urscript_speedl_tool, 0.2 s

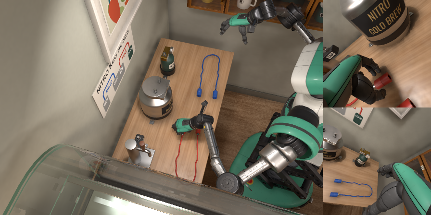R 275 1017 929, 0 100 0, -83 0 56, 96, tips 15 -12 123, 21 106 124, 4 106 125, -13 107 122, -28 104 102. L 43 1415 656, 0 100 0, 97 0 -26, 41, tips 15 -19 124, 24 -75 125, 6 -75 125, -10 -40 66, -22 -40 59. Base. Camera 1441, -4 87 49, 100 5 0

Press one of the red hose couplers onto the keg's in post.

speedl(in_tool([0.000, 0.000, 0.000, 0.00, 0.00, 0.00]), a=5) # right
rq_move(0) # right
set_thumb([0.000, 0.000, 0.000]) # right
set_index([0.000, 0.000, 0.000]) # right
set_middle([0.000, 0.000, 0.000]) # right
set_ring([0.000, 0.000, 0.000]) # right
set_little([0.000, 0.000, 0.000]) # right
speedl(in_tool([0.001, -0.001, 0.026, 0.00, 0.00, 0.00]), a=5) # left
rq_move(144) # left
set_thumb([0.000, 0.000, 0.000]) # left
set_index([0.000, 0.000, 0.000]) # left
set_middle([0.000, 0.000, 0.000]) # left
set_ring([0.000, 0.000, 0.000]) # left
set_little([0.000, 0.000, 0.000]) # left
set_base([0.000, 0.000, 0.00])
